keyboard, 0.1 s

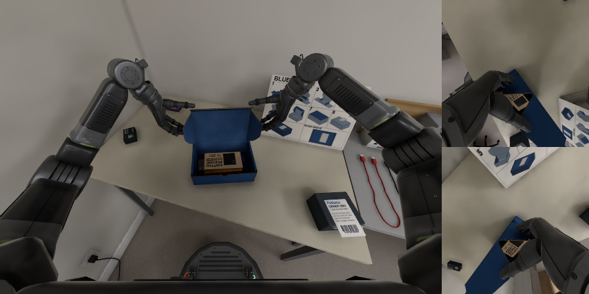R 135 365 467, -88 47 4, 47 88 9, 96, tips 15 -12 123, 21 106 124, 4 106 125, -12 107 122, -27 101 104. L -128 365 449, 87 47 16, 48 -88 -2, 96, tips 15 12 123, 21 -106 124, 4 -106 125, -13 -107 121, -28 -104 102. Base. Head 0 49. Camera 1409, 0 77 64, 100 0 0

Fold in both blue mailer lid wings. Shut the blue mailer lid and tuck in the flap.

R> a7 f8 s3 k1 e1 L> d7 f7 s2 k1 q1
